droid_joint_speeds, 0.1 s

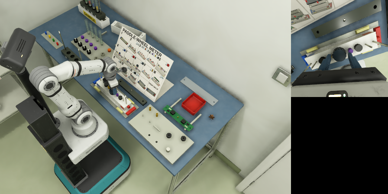R joints 2 -19 140 0 58 -165, 303 -6 58, 0 0 -100, -28 -96 0, 55. Torso joints 352. Base. Camera -207 -819 1356, 39 40 -83, 72 -69 0

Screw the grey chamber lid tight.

[0.01, 0.00, -0.01, 0.01, 0.01, -0.06, 0.50, 0.000, 0.000, 0.000, 0.00]
